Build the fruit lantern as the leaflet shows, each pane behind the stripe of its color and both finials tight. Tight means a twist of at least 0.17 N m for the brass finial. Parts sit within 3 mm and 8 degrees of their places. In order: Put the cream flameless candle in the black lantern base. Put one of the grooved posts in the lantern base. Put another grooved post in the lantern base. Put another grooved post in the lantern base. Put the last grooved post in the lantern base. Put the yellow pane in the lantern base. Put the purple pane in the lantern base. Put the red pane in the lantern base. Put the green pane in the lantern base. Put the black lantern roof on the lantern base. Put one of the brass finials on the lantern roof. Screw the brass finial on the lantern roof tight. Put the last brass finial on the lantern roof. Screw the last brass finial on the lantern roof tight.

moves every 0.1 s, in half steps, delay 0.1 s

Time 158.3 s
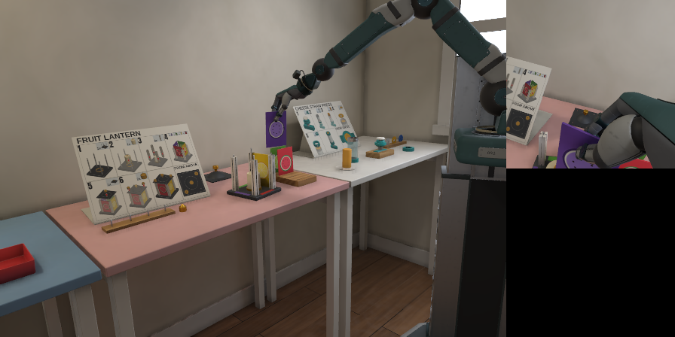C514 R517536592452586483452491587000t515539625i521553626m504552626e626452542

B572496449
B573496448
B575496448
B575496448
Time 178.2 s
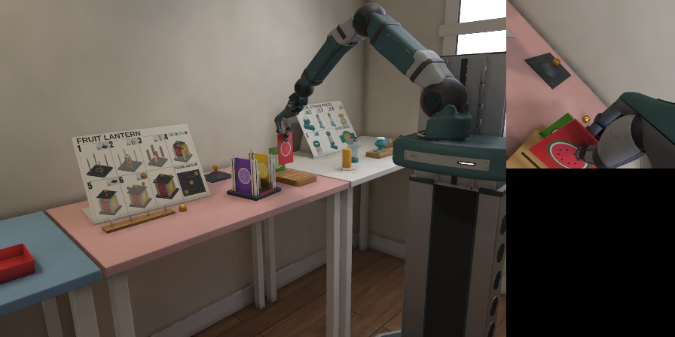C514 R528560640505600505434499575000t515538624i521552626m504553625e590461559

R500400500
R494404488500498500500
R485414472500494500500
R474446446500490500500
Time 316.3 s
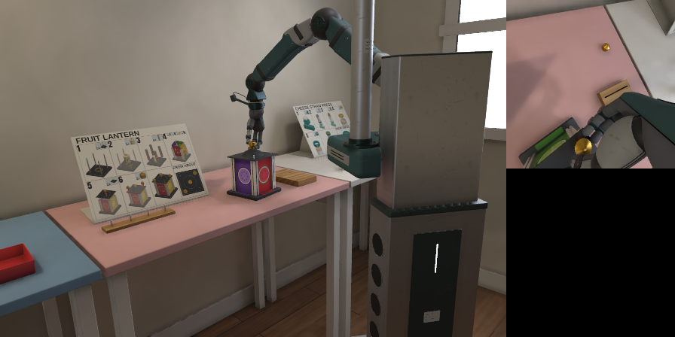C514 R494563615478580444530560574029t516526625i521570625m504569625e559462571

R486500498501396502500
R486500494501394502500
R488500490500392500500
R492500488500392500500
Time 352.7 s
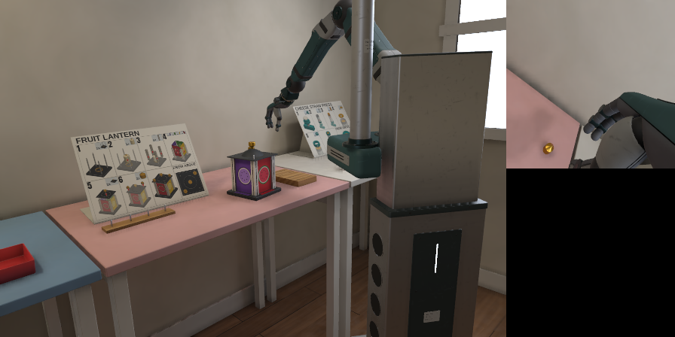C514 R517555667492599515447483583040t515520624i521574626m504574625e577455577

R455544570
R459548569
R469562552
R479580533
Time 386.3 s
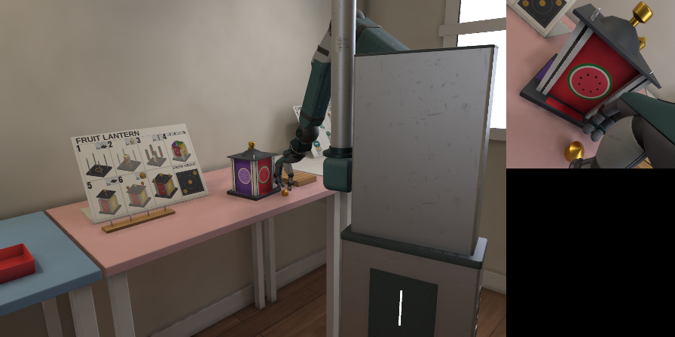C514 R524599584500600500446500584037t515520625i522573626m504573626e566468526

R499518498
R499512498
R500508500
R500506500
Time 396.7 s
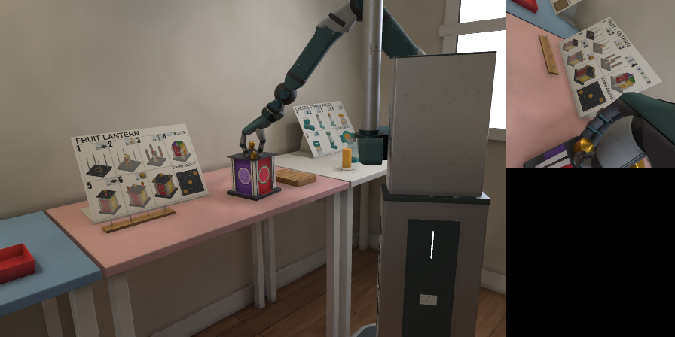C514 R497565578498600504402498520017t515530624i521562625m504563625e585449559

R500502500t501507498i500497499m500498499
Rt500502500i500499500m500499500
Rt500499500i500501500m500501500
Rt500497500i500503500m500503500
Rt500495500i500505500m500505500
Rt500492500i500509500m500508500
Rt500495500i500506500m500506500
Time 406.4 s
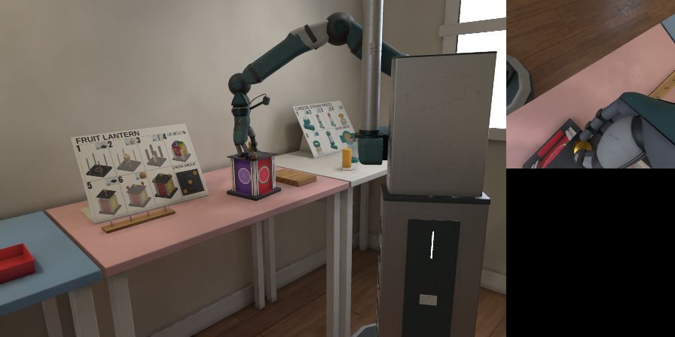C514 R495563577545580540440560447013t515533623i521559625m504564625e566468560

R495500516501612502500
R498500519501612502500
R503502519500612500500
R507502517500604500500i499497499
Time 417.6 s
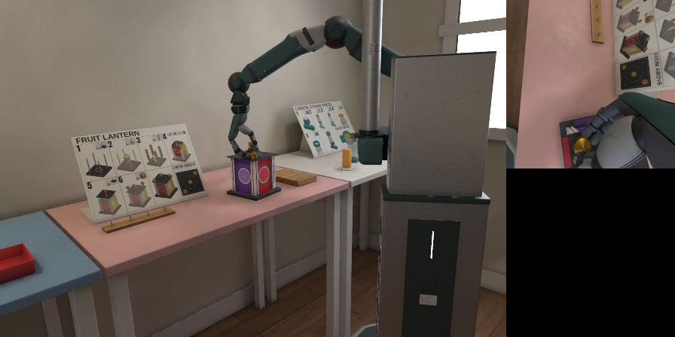C514 R495562578560580503420560496023t515529624i521566625m504569626e566468563

R510498488500390500500m500499500
R511498490500390500500
R513500491500390500500
R513500495500392500500
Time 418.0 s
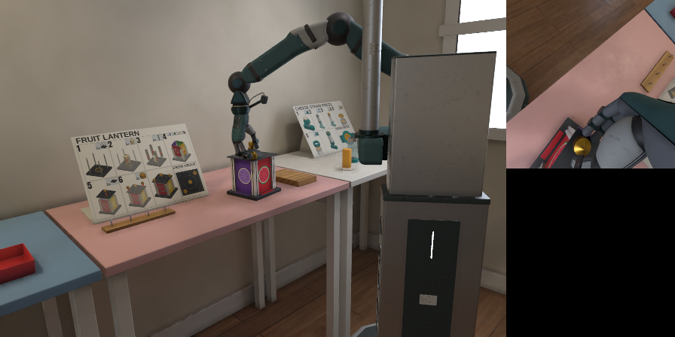C514 R496562577539580546448560439029t515525624i521569626m504569625e567466559

R515500499499394498500
R516500501499394498500
R515500503500396500500
R513498507500398500500
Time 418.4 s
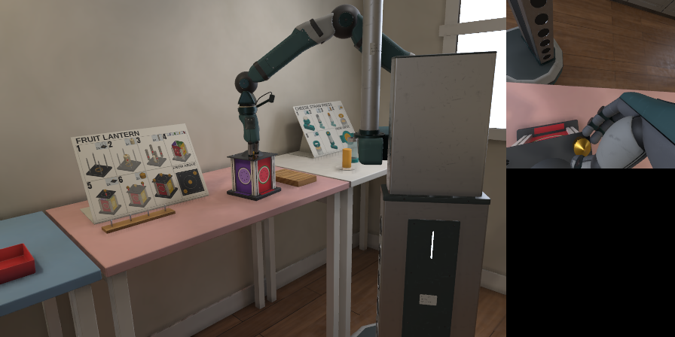C514 R497562577489580559515560422029t515525624i521569626m504569625e573459556

R512498510500400500500
R510504511500400500500
R507506510499408498500
R504504507499442498500
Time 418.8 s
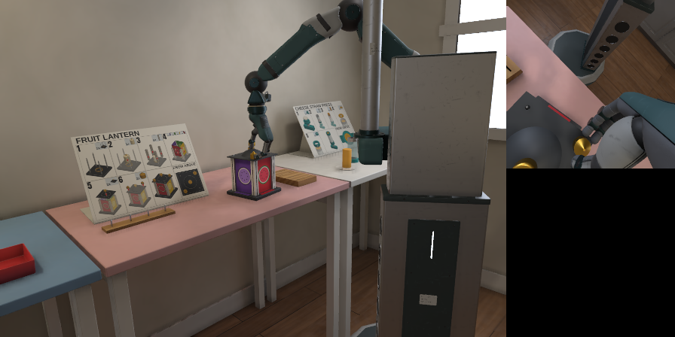C514 R498563578452580536564560452029t515525624i521569626m504569625e577456557

R501502502500480500500
hold
hold
R500502500t500504500i500495500m500495500
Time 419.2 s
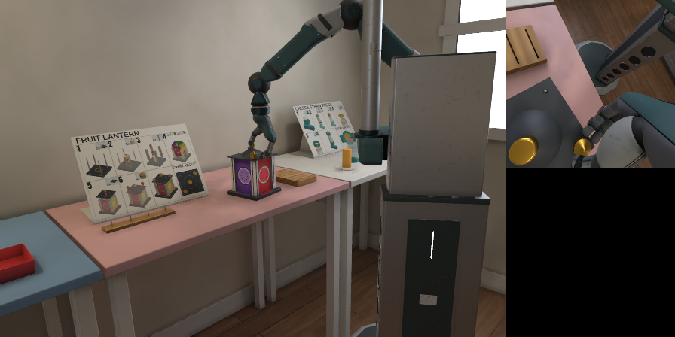C514 R498563578446580527571560464029t515525624i521569626m504569625e577455558

hold
R500502500500502500500t500504500i500494500m500495500
R501500497500508500500t500504500i500494500m500495500
R497500495500540500500i500494500m500499500
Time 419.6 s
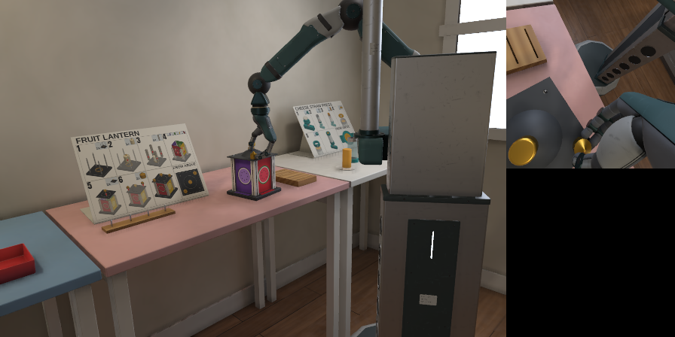C514 R498564578447580528571560463019t515529624i521564626m504564626e577456558

R494500492500576500500t500503500i500499499
R490500489500594500500t500503500i500500499
R486500491500600500500t500504500
R486500494500604500500t499500500i500499500
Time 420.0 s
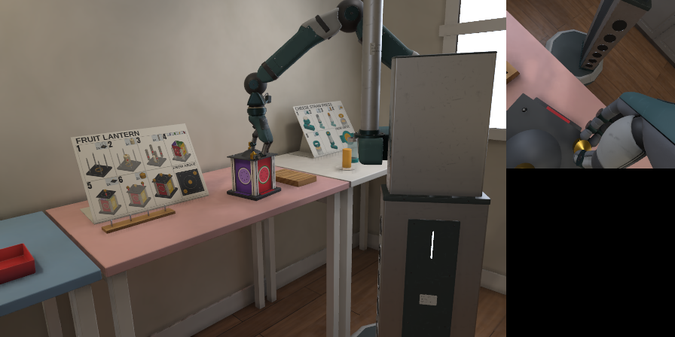C514 R498563577465580548548560436016t515532624i521562625m504564626e574458557

R485502497501604502500t500505498i500496499m501496498
R486502498501606502500i500495499
R485500501501608502500m500496499
R485500506500608500500i500497499
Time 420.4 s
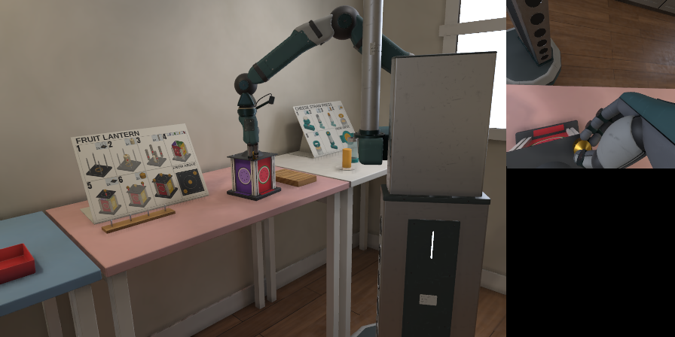C514 R497564576509580559489560421015t515533624i521561625m504565625e569463557

R485500510500608500500t501505499
R487500514501610502500
R490500516501612502500
R495502516500612500500
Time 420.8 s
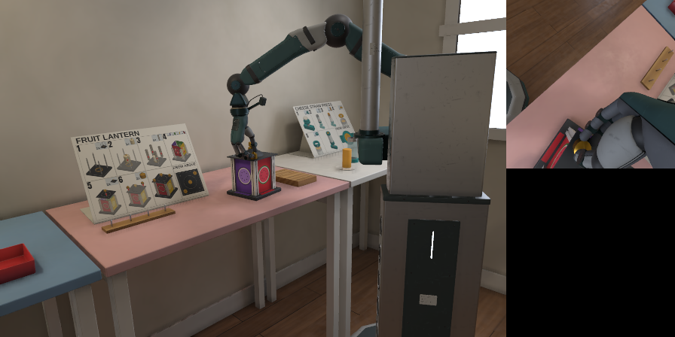C514 R495563577549580535436560453014t515533624i522560625m504565626e566468560

R498502517500612500500
R503502519500612500500
R507502517500604500500
R507502510500566500500t500504499
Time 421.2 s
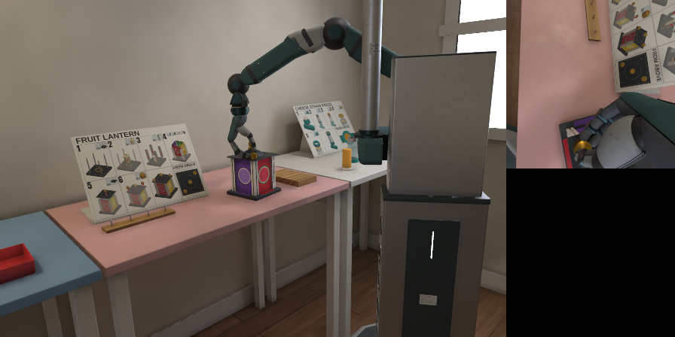C514 R494563578558580482424560524013t515534624i522560625m504564626e566468565

R506502503500526500500
hold
hold
R504498500500496500500t500503499m501498499
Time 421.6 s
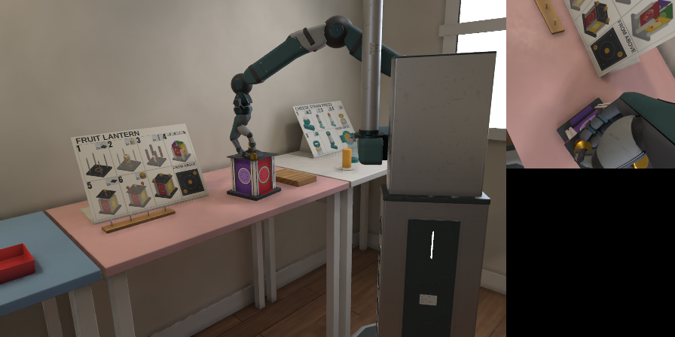C514 R494563579552580471430560539013t515534624i522560625m504564626e567468565

R504494498500488500500t500501500i500499500m500499500
R503494494500450500500t500499500i500501500m500501500
R502494487500410500500t500496500i500503500m500503500
R503496485499392498500t500494500i500504499m500505499
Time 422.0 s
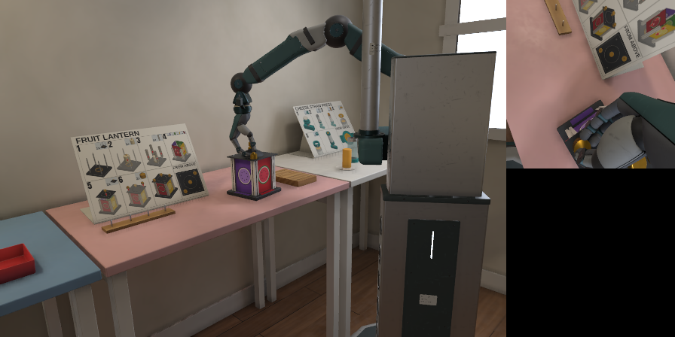C514 R495563579556580480425560527014t515534624i522562625m504565626e567468564

R505498484499390498500t500493500i499505499m500505499
R506500486500388500500t500494501i499505500m500502500
R509500486500388500500
R512498489500390500500i500501501
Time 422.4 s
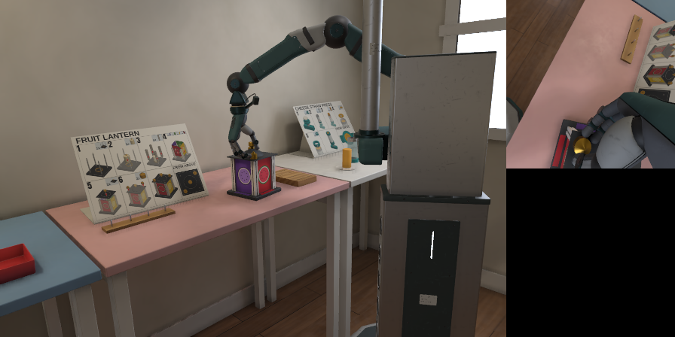C514 R495562577554580527429560464027t515527624i521568625m504570625e566468561

R514500493500392500500t500499500
R514500497500392500500
R515498499500394500500
R516498501500394500500
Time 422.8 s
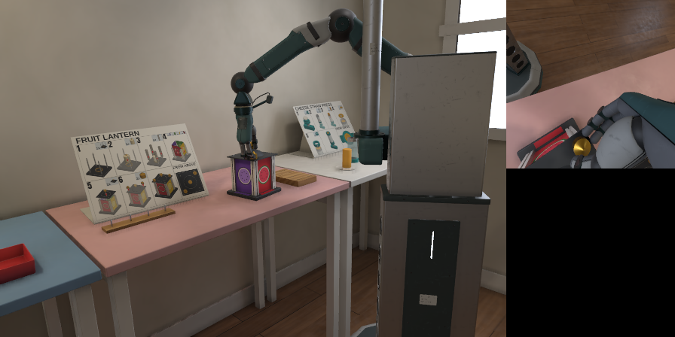C514 R496562577517580557476560424029t515525624i521569625m504570626e569464557

R515500503499396498500
R513500507499398498500
R511500508500400500500
R509504509500400500500
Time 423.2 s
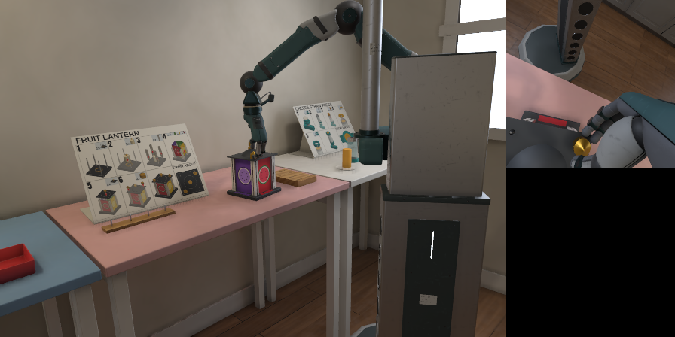C514 R497562577473580553537560429029t515525624i521569625m504569626e574458557

R507504510500408500500
R504504507500442500500
hold
R502500499
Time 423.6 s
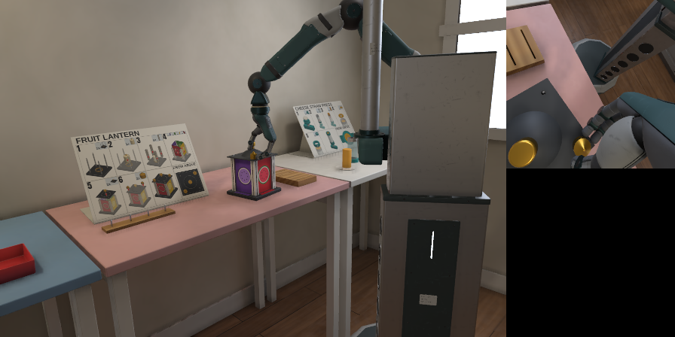C514 R498563578446580527571560464029t515525624i521569625m504569626e577455558

hold
Rt500505500i500495500m500494500
R500502500
R500504500t500505500i500494500m500494500
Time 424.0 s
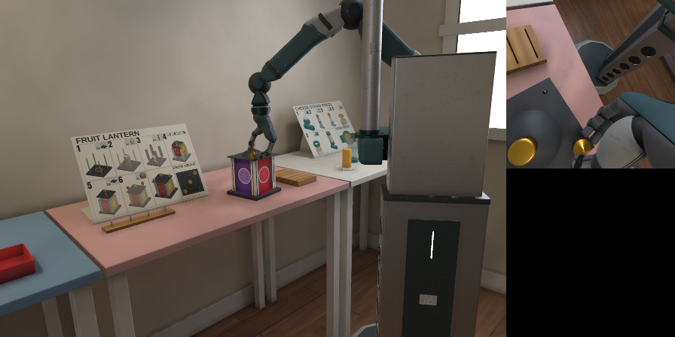C514 R498563578446580527571560464024t515527624i521566626m504567626e577455558

R500502500500502500500t500505500i500494500m500494500
R500500500500508500500t500504500i500494500m500494500
R495500496500540500500t500504500i500500499m500499500
R491500491500576500500t500502499i500497499m501497498
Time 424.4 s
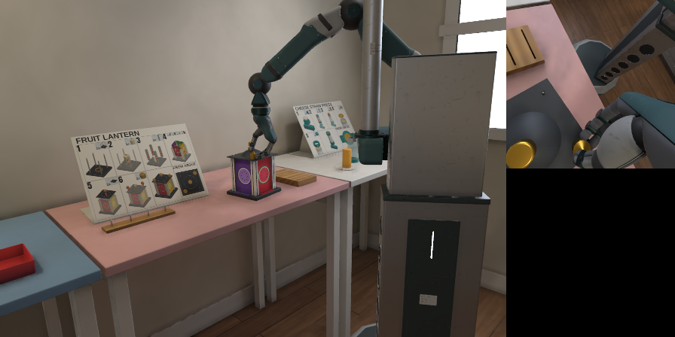C514 R498564578448580530569560460015t515531625i521561626m503562627e577456558

R488500490500596500500t501506498i500494498m501495498
R487500493500602500500
R486500494500604500500
R483500498501604502500i499497499m500494498
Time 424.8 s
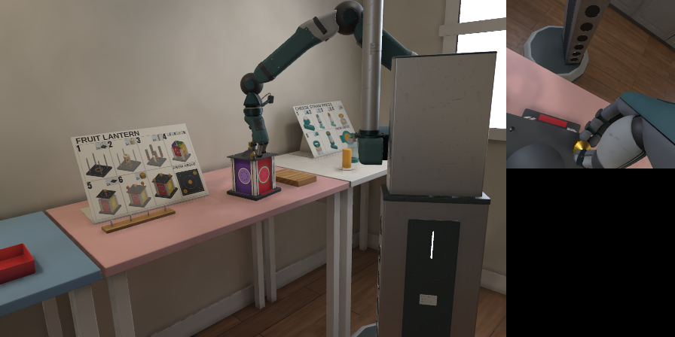C514 R497563577480580556528560425013t515533624i522559625m504563626e573459556

R483500502501606502500i499497499
R484500504501608502500
R486500507500610500500
R488500511500612500500
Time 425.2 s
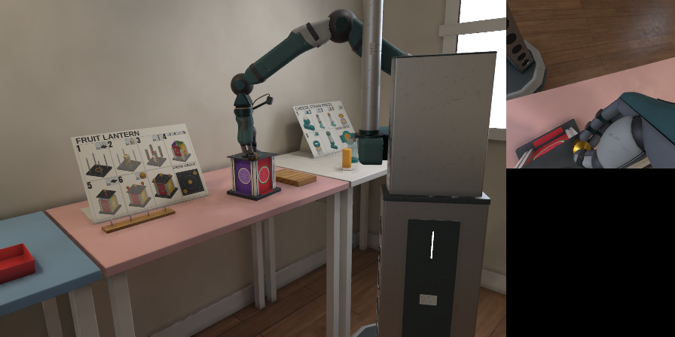C514 R496563576525580555467560427013t515533624i521559625m504563626e568465557

R489502514501612502500
R492502515501612502500
R496500518500614500500
R500502518500614500500
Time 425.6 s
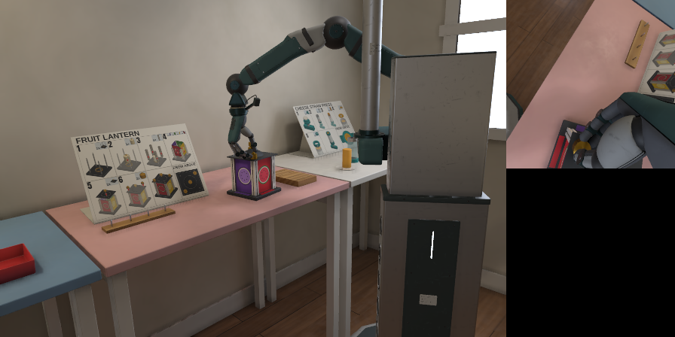C514 R495563577557580519424560475013t515533624i521559625m504563626e565469561

R505502518500614500500
R507500517500606500500
R507502510500568500500
R506502503
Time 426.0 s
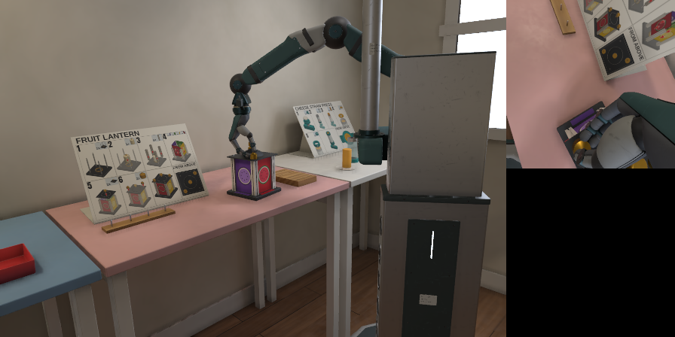C514 R494564579554580474428560535013t516533624i521559625m504563626e566468565

hold
hold
R506496499t500502499i500498499m500498499
R505494497499490498500t500501500i500501500m500501500
R503494492499452498500t500497500i500502500m500502500
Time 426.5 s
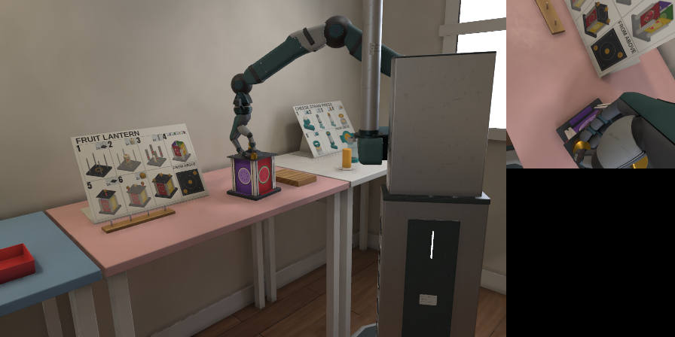C514 R494563579553580471429560538013t516533624i521560625m504563627e567468565

R502494487500412500500t500495501i500503500m500503500
R502496483500392500500t500492500i500506499m500506499
R504498482500388500500i500506499m500505499
R508500485500388500500t499496500i500505500m500502499
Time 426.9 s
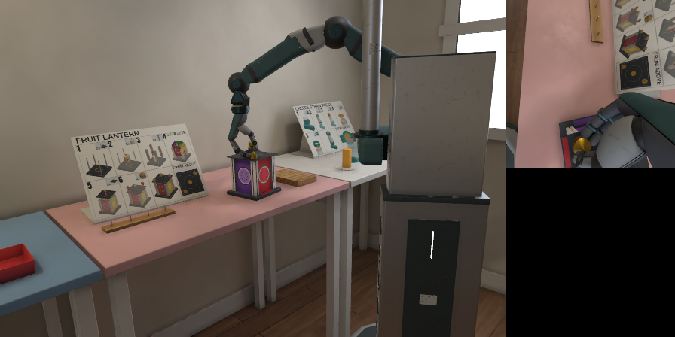C514 R495562578560580503420560496022t516529624i521565625m504567626e566468563

R510500488500390500500i500502500
R512498492500390500500i500500501
R514498493499390498500i500499500
R515500494500392500500
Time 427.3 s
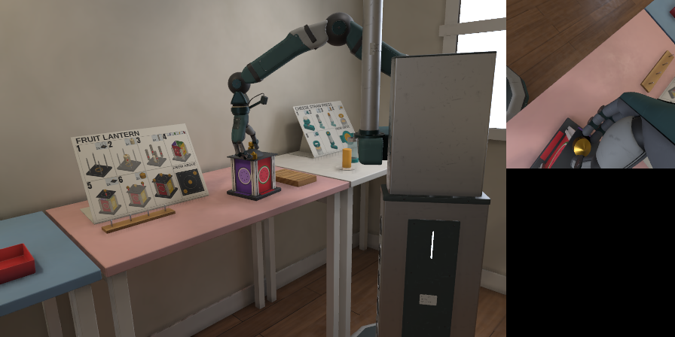C514 R496562577538580546448560439030t515525624i521570625m504570626e567466559

R515500499500394500500
R514498502500394500500
R515498503499396498500
R513500504499398498500m500499500
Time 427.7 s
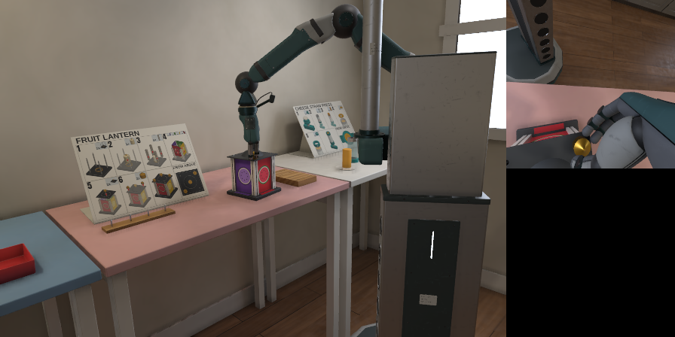C514 R497562577494580560507560420029t515525624i521569625m504570626e571461557

R511500508500400500500
R510504511500402500500
R508506512500408500500
R504504507500442500500
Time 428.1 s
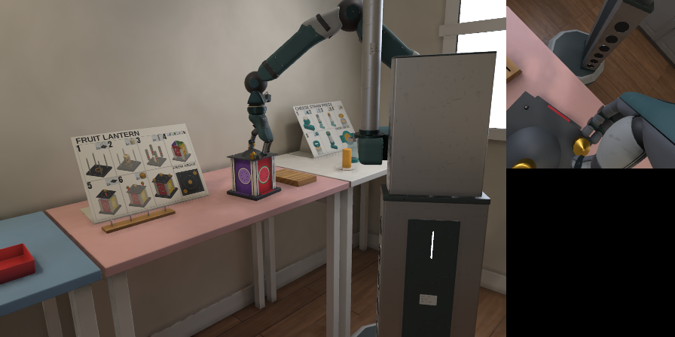C514 R498563578455580540560560447029t515525624i521569625m504569625e576456557

hold
R500500500500496500500
hold
hold
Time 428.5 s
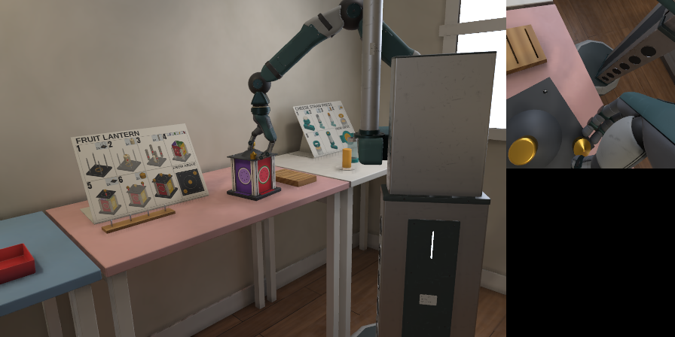C514 R498563578446580527571560464029t515525624i521569625m504569625e577455558

R500502500499502498500t500504500i500496500m500495500
hold
R500502500500502500500t500504500i500496500m500494500
R502500499500510500500t500504500i500496500m500494500
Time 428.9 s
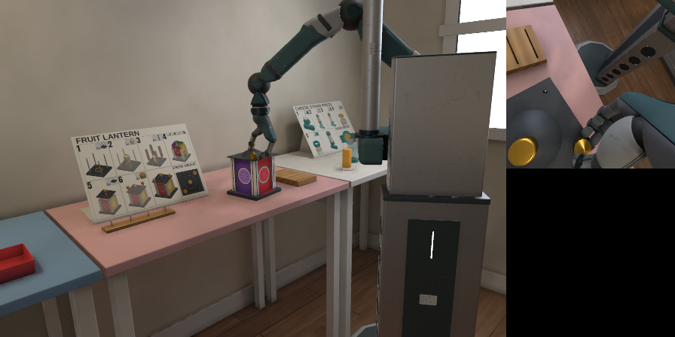C514 R498564578447580527572560464023t515528624i521566625m504565626e577456558

R497500495500542500500t500504500i500496500m500500499
R494500492500576500500t500504500i500496500m501500499
R488500490501594502500t500504500i500496500
R488500490501600502500t500504500i500501500m500499500
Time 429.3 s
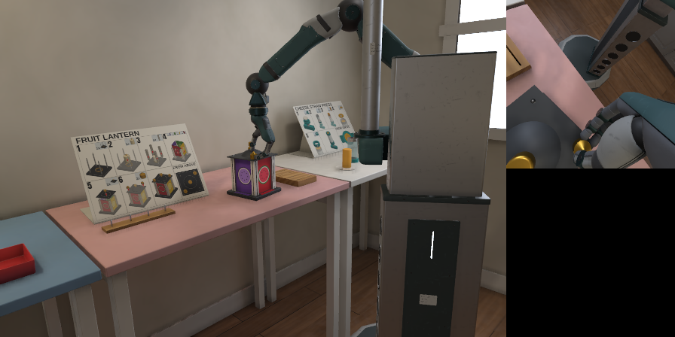C514 R498564578457580542558560444016t515532624i521562625m504565625e575457557

R486500494500602500500t500502499i500499499
R485502497500604500500t501506498i499496499m500497499
R484502499500606500500
R484502504501606502500
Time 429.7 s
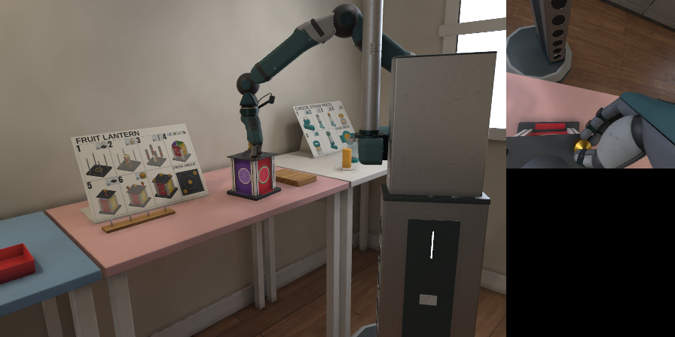C514 R497564577497580560505560420014t515534624i521561625m504565626e570462557

R485502506501608502500m500497499
R485502510501610502500
R487502514500610500500t500505499
R490502516500612500500
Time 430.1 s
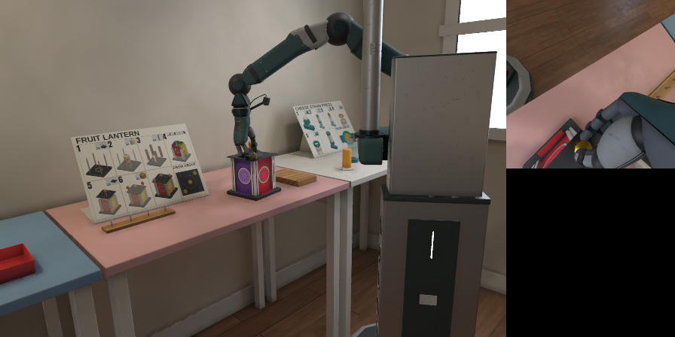C514 R496564577541580544446560441013t515534624i521560625m504564625e566467559

R494502519501612502500
R498502519501612502500
R501502520500612500500
R505502518500604500500
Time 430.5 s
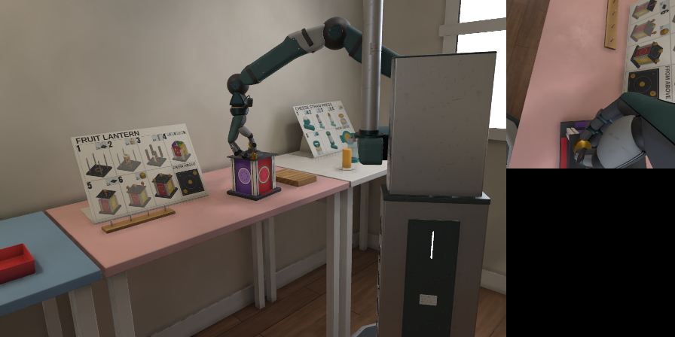C514 R495564578560580494421560508013t515534624i521560625m504564625e566469564

R506502512500566500500
R505502506500524500500
Rt499506498i500496498
hold
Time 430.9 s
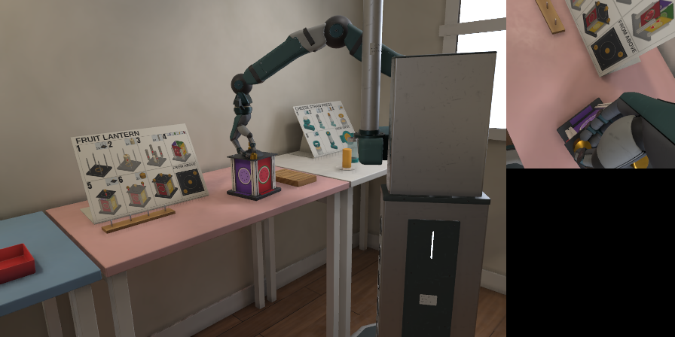C514 R494564579553580471430560539013t516534624i521560625m504564625e567468565

Ri500496499
R504498500t500502500i500499500m500499500
R504494500500488500500t500499500i500501500m500501500
R503492494500450500500t500496500i500503500m500503500
R502494487500410500500t500494500i499505500m500505500
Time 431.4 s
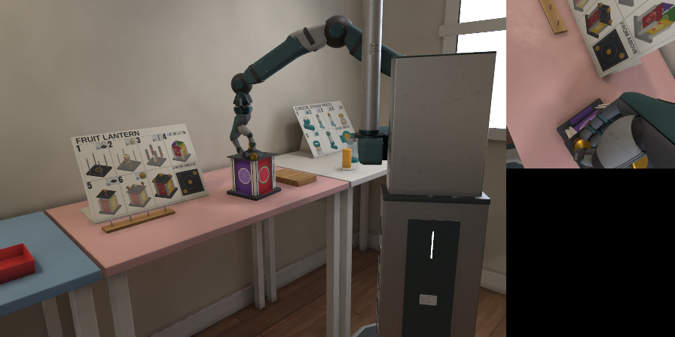C514 R495563579556580479425560528016t516533624i522564626m504565625e567468565

R503496485500392500500t500492500i499506500
R503498485500388500500i500505499m500502500
R507500487500388500500
R510500488499390498500i500501500
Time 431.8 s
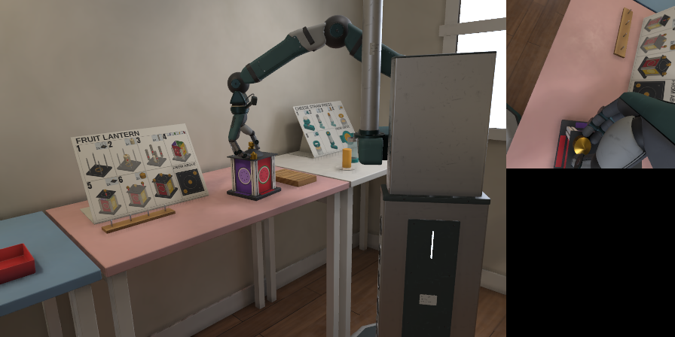C514 R495562578556580521425560472028t516526624i521569625m504569625e566468562

R512500489499390498500i500499501
R513500491500392500500
R515500494500392500500i500499500
R515498499500394500500
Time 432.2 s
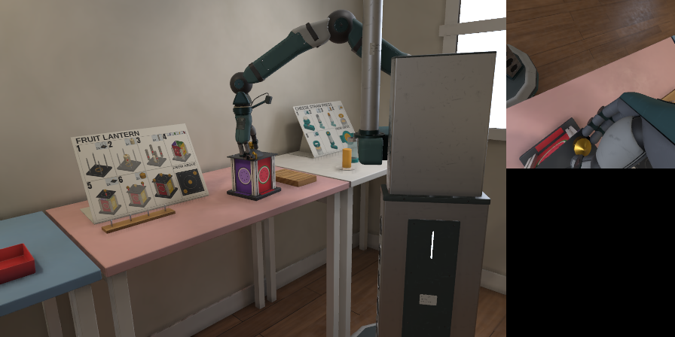C514 R496562577523580555469560426028t516526624i521569626m504569625e568465558

R514498502500394500500
R515500503499396498500
R513500504499398498500
R511500508500400500500
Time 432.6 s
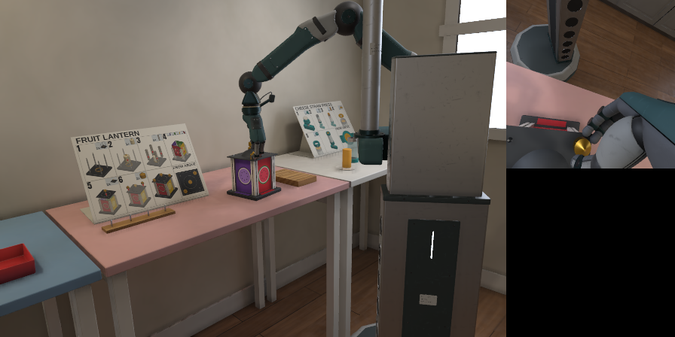C514 R498562577478580556530560426028t516525624i521569625m504569625e573459557

R510504511500400500500
R508506512500408500500
R504504507500442500500
hold
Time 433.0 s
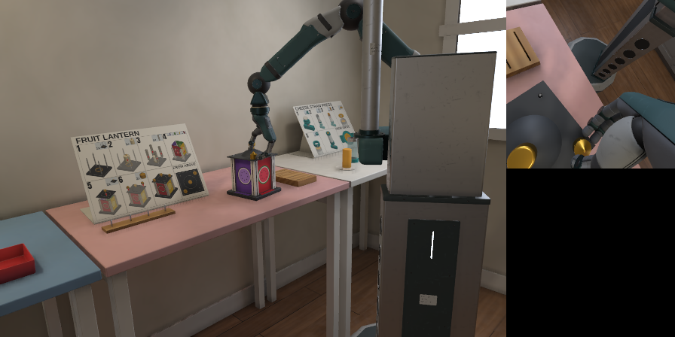C514 R498563578447580528571560463028t516525624i521569625m504569625e577456558

hold
hold
R502502499t499504500i500495500m500495500
hold
R500502500i500495500m500495500
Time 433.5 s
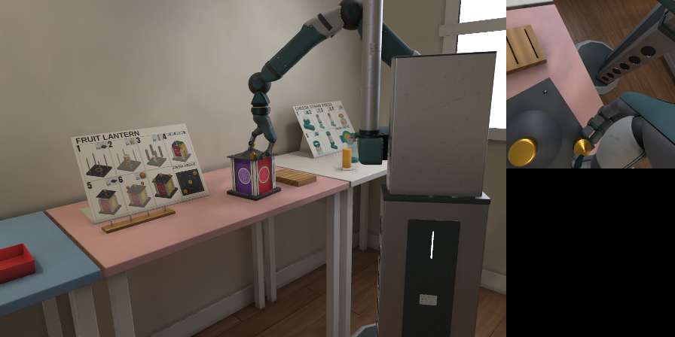C514 R498563578446580527571560464027t515526624i521568625m504568625e577456558

R499500498500508500500t500503500i500495500m500494500
R497500495500542500500t500503500i500495500m500495500
R493500490500576500500t500503500i500495500m500500499
R488500490500594500500t500503500i500494500m500500499
